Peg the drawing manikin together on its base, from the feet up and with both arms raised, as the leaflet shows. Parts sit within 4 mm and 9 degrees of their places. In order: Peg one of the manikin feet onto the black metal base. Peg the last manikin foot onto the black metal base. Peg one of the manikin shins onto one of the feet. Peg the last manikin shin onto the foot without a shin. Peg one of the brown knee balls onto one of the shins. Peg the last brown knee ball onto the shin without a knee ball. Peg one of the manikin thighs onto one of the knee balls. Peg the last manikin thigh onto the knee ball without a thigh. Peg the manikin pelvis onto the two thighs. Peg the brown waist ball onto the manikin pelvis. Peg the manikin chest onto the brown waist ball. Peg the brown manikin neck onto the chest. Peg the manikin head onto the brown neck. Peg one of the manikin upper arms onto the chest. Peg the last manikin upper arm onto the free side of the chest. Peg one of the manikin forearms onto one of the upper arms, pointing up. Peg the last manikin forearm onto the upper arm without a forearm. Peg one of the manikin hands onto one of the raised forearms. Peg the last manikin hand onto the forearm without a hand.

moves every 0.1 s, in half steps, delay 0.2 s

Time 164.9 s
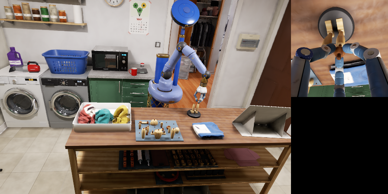C527 R640680602494600498577503436017t500483646i514507646m484509646e592569643

R500506500
R500506502
R500508500
R500510500
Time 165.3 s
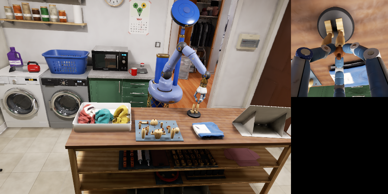C527 R640681602494600498577503436017t500483646i514507646m484509646e592569643

hold
hold
R500500500
hold
hold
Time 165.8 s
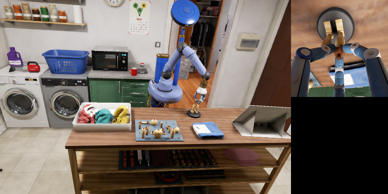C527 R640683602494600498577503436017t500483646i514507646m484509646e592570642

R500506502
R500510502t500504498i494497497m505496497
R500508500t500502499i498499499m502499499
Rt500499500i501500500m499500500
Rt500499500i501501500m499501500
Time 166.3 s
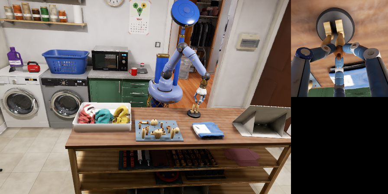C527 R640684602494600498577503436018t500483646i514507646m484508646e593570641

Rt500498500i502501500m499501500
Rt500498500i502501500m498501500
Rt500496500i503502500m497502500
Ri505503500
Rt500497500
